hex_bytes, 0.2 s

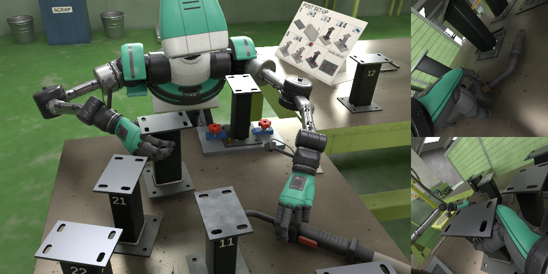R -102 550 820, 89 37 27, 28 1 -96, 44, tips 7 17 124, 19 75 125, 3 76 125, -12 76 121, -28 76 109. L 208 696 646, 3 98 -21, 50 17 85, 76, tips 15 -2 124, 24 -92 126, 7 -93 125, -10 -40 66, -22 -39 60. Base. Camera 722, 0 55 83, 100 0 0

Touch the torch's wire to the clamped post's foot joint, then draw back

800800800800800800B2B80080080080080080080080080080080080080080080080280181980080080035D800800800800800800800800800800800800800800800800800800
